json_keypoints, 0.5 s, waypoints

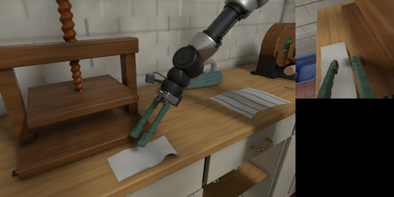R 534 -452 46, 64 -3 -77, -5 -100 0, 36. Camera 740 -28 372, -45 -80 -39, -87 50 -2
{"arm": {"points": [458.0, -448.2, 138.4, 535.9, -424.1, 46.0, 532.9, -480.2, 46.0]}}

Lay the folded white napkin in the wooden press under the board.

{"arm": {"points": [454.3, -455.8, 101.4, 536.0, -429.3, 13.1, 534.8, -485.4, 13.0]}}
